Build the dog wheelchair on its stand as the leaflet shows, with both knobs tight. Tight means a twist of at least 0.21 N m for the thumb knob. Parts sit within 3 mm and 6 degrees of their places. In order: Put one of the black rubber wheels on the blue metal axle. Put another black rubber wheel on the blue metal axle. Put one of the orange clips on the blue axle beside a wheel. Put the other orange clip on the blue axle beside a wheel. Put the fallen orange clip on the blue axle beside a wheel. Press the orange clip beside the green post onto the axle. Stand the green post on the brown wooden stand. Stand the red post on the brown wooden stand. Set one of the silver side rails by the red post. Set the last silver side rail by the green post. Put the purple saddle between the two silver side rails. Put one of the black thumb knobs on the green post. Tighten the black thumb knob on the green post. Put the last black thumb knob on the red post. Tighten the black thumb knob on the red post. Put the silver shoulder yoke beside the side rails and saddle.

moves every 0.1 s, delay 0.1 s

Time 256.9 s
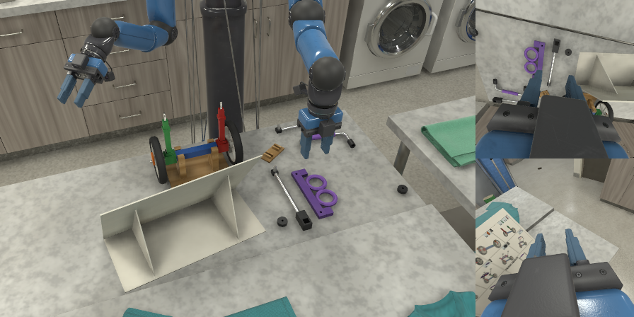C542 R395681497470543415406500533040e441691614 L553700470500600500406500466046e551647549

R500520500e500520500 L500520500e500521500
R500520500e500520500 L500520500e500521500
R500519500e500520500 L500519500e500521500
R500519500e500520500 L500519500e500521500
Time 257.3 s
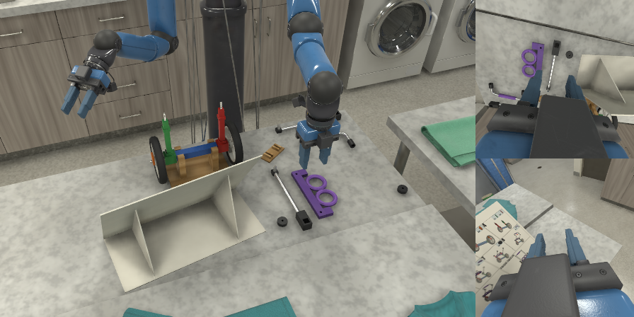C542 R395690497470543415406500533040e441700614 L553709470500600500406500466046e551656549

R500519500e500520500 L500519500e500521500
R500520500e500520501 L500520501e500521500
R500519500e500520501 L500520501e500521500
R500519501e500520500 L500519500e500520500
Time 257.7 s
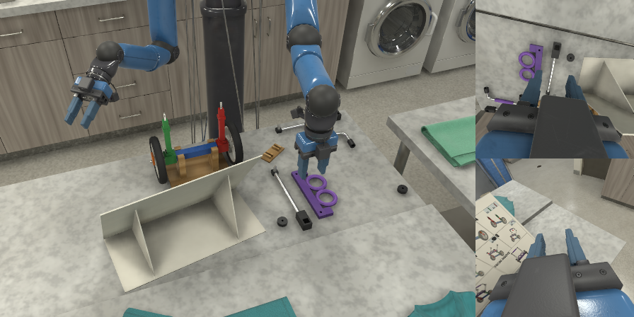C542 R395699497470542415406500533040e441709614 L553718470500600500406500466046e551665549

R500520501e500520501 L500520500e500520500
R500520500e500520500 L500519500e500520500
R500520500e500520500 L500520500e500521500
R500520500e500521501 L500521500e500521500
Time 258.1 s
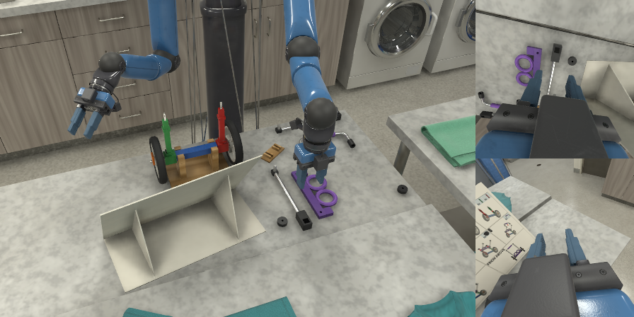C542 R395708497470543415406500533040e441718614 L553727470500600500406500466046e551674549

R500519500e500520500 L500519500e500521500
R500519500e500520500 L500518500e500521500
R500521500e500520501 L500520500e500521500
R500520501e500520501 L500521501e500521500
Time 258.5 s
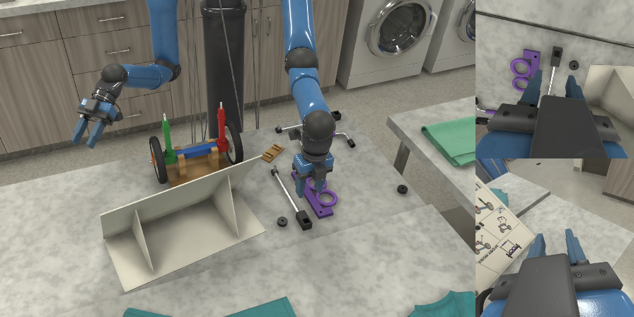C542 R395717497470543415406500533040e441727613 L553736469500600500406500466046e551683549

R500520501e500520501 L500520500e500521500
R500520500e500521500 L500520500e500521500
R500520500e500521500 L500520500e500521500
R500520500e500520500 L500520500e500521500
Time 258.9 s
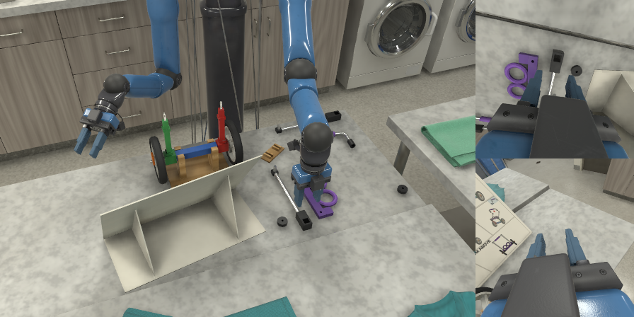C542 R395727497470543415406500533040e441736614 L553745470500600500406500466046e551693549

R500520500e500520500 L500520500e500521500
R500518500e500520499 L500518500e500521500
R500514500e499520498 L500514500e500520500
R500510500e499515498 L500510500e500515500
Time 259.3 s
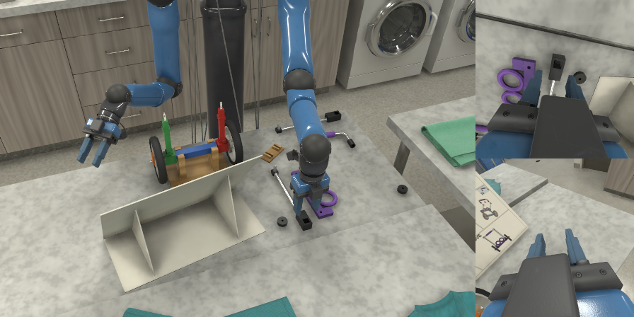C542 R395735497470543415406500533040e441746613 L553754470500600500406500466046e551702549

R500506500 L500506500
hold
L500500501
hold
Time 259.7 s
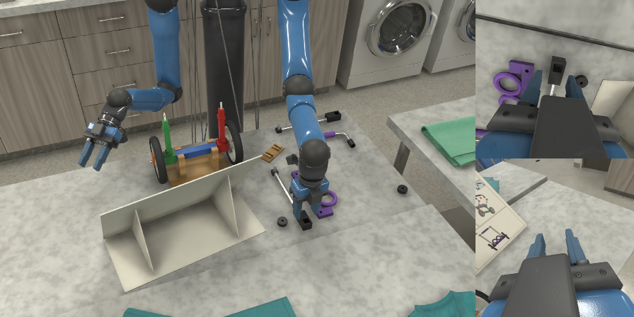C542 R395738497470543415406500533040e441749613 L553757469500600500406500466046e551705549

hold
L500501500500500500503
L500502500
L500503500500501500497
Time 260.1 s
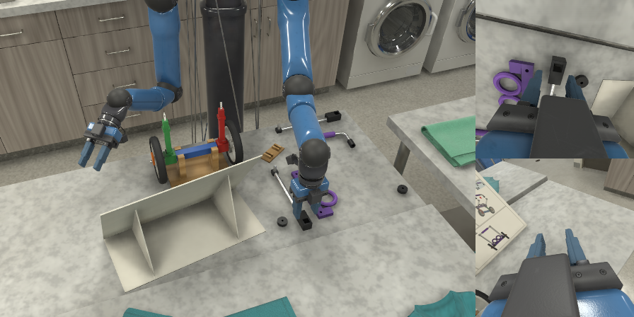C542 R395738497470543415406500533040e441749613 L553757470500600500406500466046e551705549

L499506500
L498509501500500500491
L497511501
L498511500
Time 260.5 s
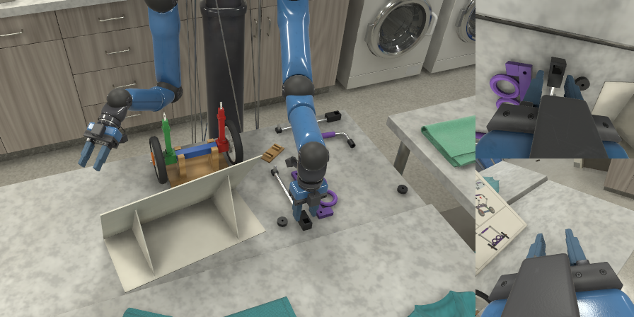C542 R395738497470543415406500533040e441749613 L553760470500600500406500467040e551706549

L499511500
L499510500
L500507500
L500505500499500500503
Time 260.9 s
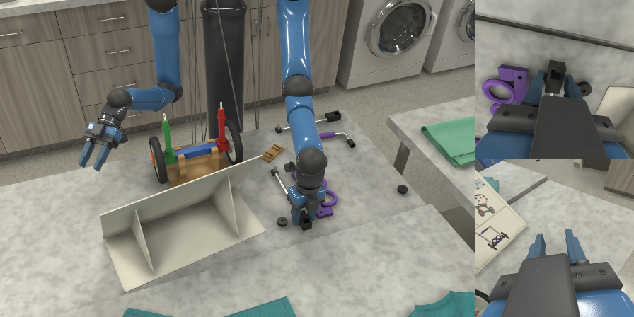C542 R395738497470543415406500533040e441749613 L552765470500600500406500467040e551706549

hold
hold
hold
L500500500500500500495
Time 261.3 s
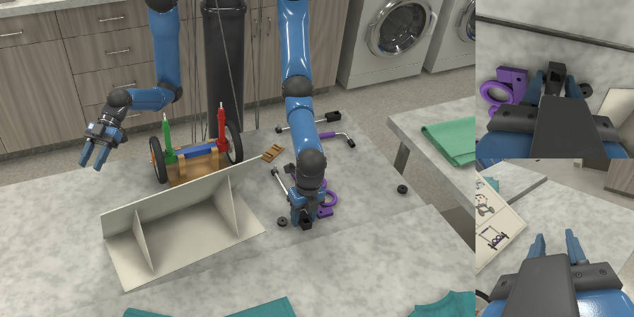C542 R395738497470543415406500533040e441749613 L552766470500600499406500467043e551707550

hold
hold
L500499501500500500476
hold
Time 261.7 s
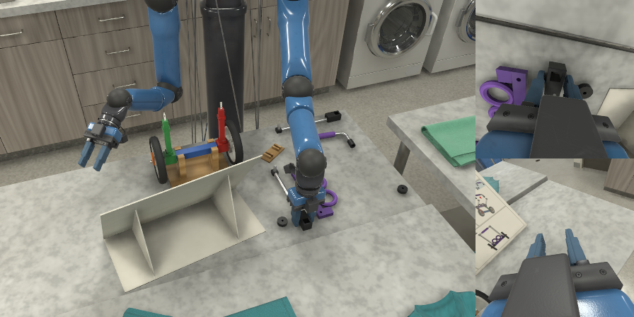C542 R395738497470543415406500533040e441749613 L552766469500600500406500467031e551707550

hold
L500500500
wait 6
R500499501 L500499500
R500496501 L500496500
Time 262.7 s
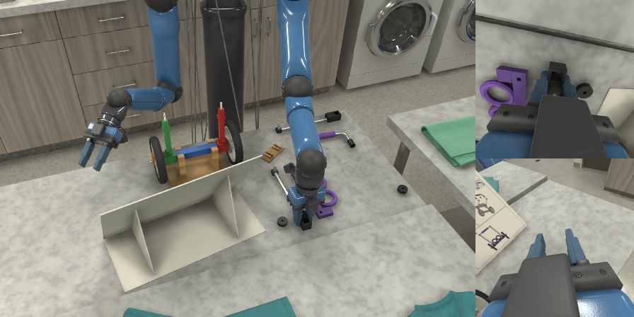C542 R395738497470543415406500533040e441749613 L552766470500600499406500467027e551707550

R500492500e500493500 L500492500e500492499
R500487500e500487500 L500487501e500486499
R500483500e500483501 L500483501e500482499
R500481501e500481501 L500480501e500480499
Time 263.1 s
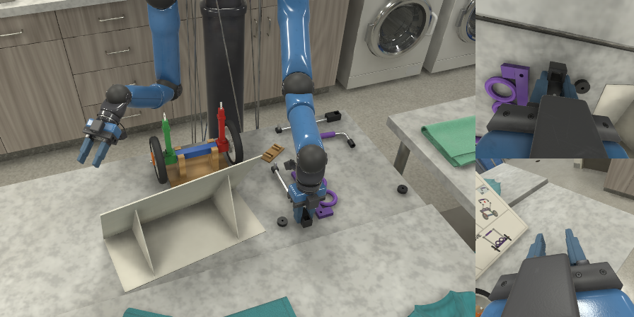C542 R395734497470543415406500533040e441746613 L552761470500600500406500467027e551704550

R500477500e500479500 L500477500e500478499
R500474500e499479498 L500474500e500478499
R500474500e499480498 L500473500e500478499
R500477500e500480500 L500477500e500479499
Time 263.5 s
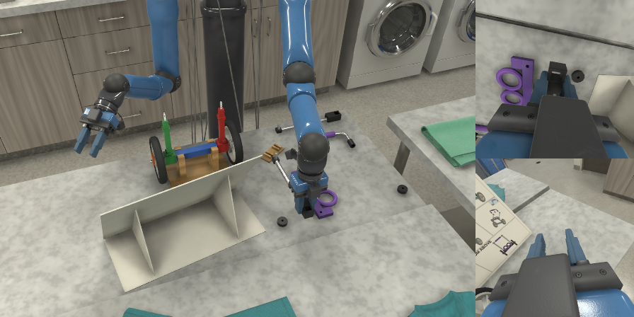C542 R395723497470543415406500533040e440737612 L552751470500600500406500467027e551695550

R500479500e500480501 L500480501e500479499
R500480501e501480501 L500480501e500479500
R500479501e500480501 L500478500e500479499
R500480500e500480501 L500480500e500479499
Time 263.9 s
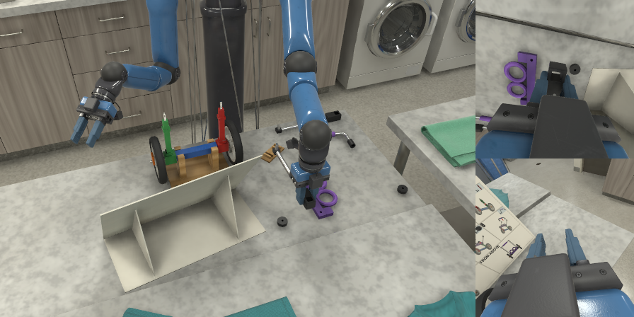C542 R395714497470543415406500533040e440728612 L552741470500600500406500467027e551685550

R500480500e500480500 L500480501e500479499
R500479500e500480500 L500478501e500479500
R500479500e500480501 L500479500e500479499
R500478500e500480500 L500479500e500478499
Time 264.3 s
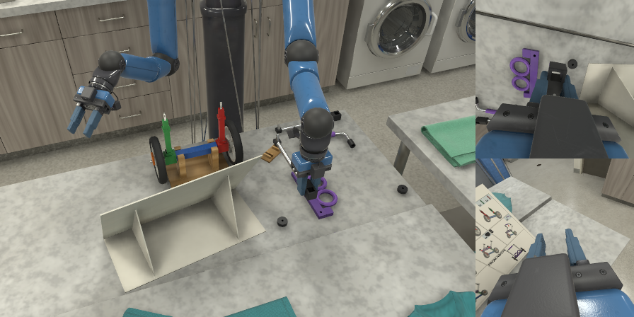C542 R395705497470543415406500533040e440719612 L552732469500600499406500467027e551676550

R500480501e500480501 L500479501e500479499
R500479501e500480501 L500478501e500479500
R500480500e500480501 L500480501e500479499
R500479500e500480500 L500479500e500478499
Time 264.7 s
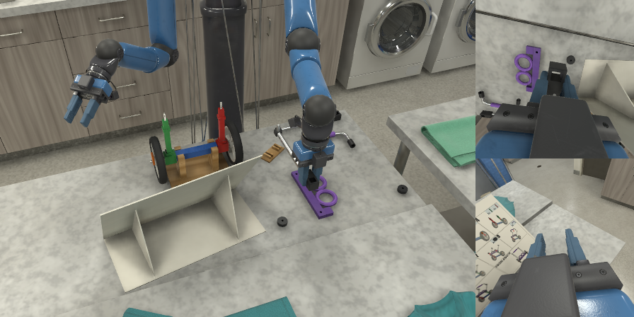C542 R395695497470543415406500533040e440710612 L552723470500600499406500467027e551667550

R500479500e500480500 L500478500e500478499
R500478500e500479500 L500478500e500478499
R500479500e500479501 L500479501e500478500
R500478501e500479501 L500478501e500478500
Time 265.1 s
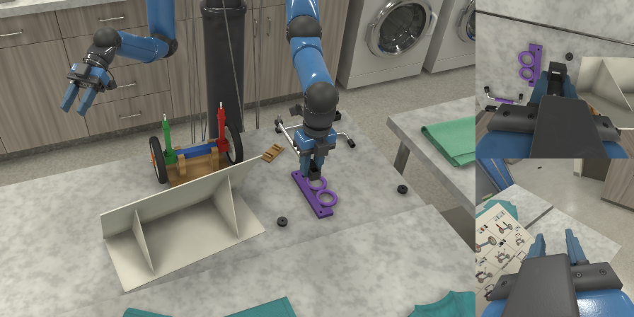C542 R395686497470543415406500533040e440700612 L552713469500600500406500467027e551658550

R500478501e500479500 L500478501e500478499
R500479500e500479500 L500478500e500478499
R500480500e500480501 L500480500e500478499
R500479500e500480501 L500479500e500478499
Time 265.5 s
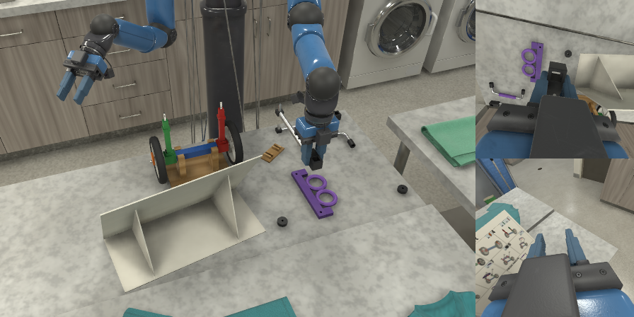C542 R395677497470543415406500533040e440691612 L552704469500600499406500467027e551648550

R500479501e500480501 L500479501e500479500
R500480501e501479501 L500480501e500479500
R500484500e501479503 L500483501e500478499
R500487500e501483503 L500487500e500481499
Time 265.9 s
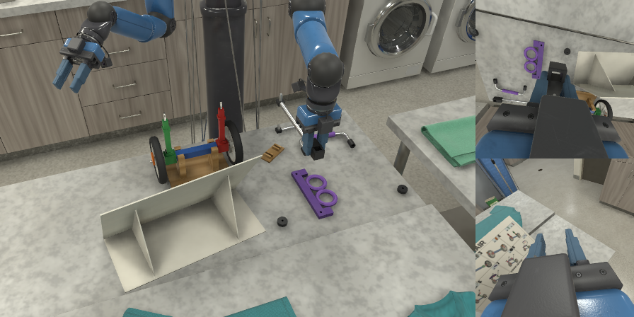C542 R395668497470543415406500533040e440681612 L552695470500600500406500467027e551639550

R500491500 L500491500
R500496500e500496500 L500495501e500496500
R500498500 L500498500
hold
